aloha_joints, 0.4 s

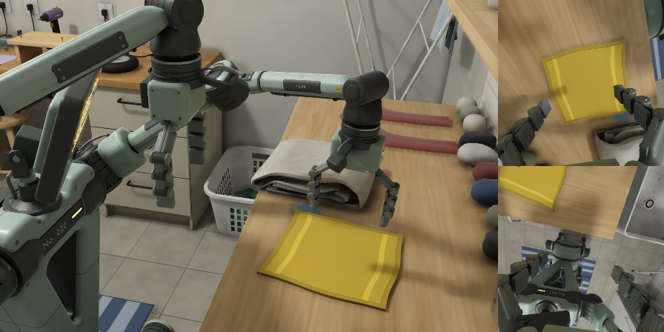R joints 160 23 -116 81 -29 108 -127, 398 -86 268, 0 0 -100, 0 -100 0, 116. L joints 127 15 -114 53 -54 102 -66, 638 117 121, 0 0 -100, -98 18 0, 116. Torso joints 226. Camera 628 -669 629, -20 86 -47, 97 23 2
[2.220, 0.264, -1.993, 0.927, -0.941, 1.779, -1.154, 1.00, 2.799, 0.397, -2.033, 1.419, -0.508, 1.878, -2.221, 1.00, 0.226]

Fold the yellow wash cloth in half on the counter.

[2.105, 0.168, -2.004, 0.736, -0.981, 1.752, -1.242, 0.66, 2.799, 0.397, -2.032, 1.420, -0.508, 1.878, -2.221, 1.00, 0.226]
